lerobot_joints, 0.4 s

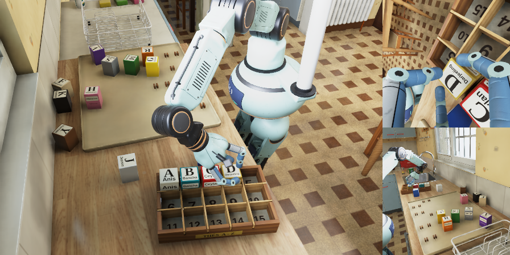R joints -44 56 61 30 87 46, 305 485 92, -65 11 -75, 74 -14 -66, 40, tips 0 -15 138, 34 6 144, -35 7 144. Torso joints 322. Base. Camera 574 990 764, -20 -70 -68, -96 27 0
{"j1.pos": -44.1, "j2.pos": 56.0, "j3.pos": 61.2, "j4.pos": 29.9, "j5.pos": 87.0, "j6.pos": 46.4, "grip.pos": 28, "thumb_x.pos": 0.0, "thumb_y.pos": -14.7, "thumb_z.pos": 138.4, "index_x.pos": 34.1, "index_y.pos": 6.1, "index_z.pos": 144.1, "middle_x.pos": -34.7, "middle_y.pos": 6.8, "middle_z.pos": 144.2, "t1.pos": 321.6, "forward.pos": 0.0, "left.pos": 0.0, "turn_left.pos": 0.0}

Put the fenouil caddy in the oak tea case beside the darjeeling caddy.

{"j1.pos": -42.1, "j2.pos": 52.6, "j3.pos": 62.4, "j4.pos": 29.3, "j5.pos": 89.5, "j6.pos": 46.3, "grip.pos": 47, "thumb_x.pos": 0.0, "thumb_y.pos": -41.2, "thumb_z.pos": 146.2, "index_x.pos": 37.1, "index_y.pos": 20.3, "index_z.pos": 146.0, "middle_x.pos": -36.7, "middle_y.pos": 19.7, "middle_z.pos": 146.2, "t1.pos": 321.6, "forward.pos": 0.0, "left.pos": 0.2, "turn_left.pos": 0.0}
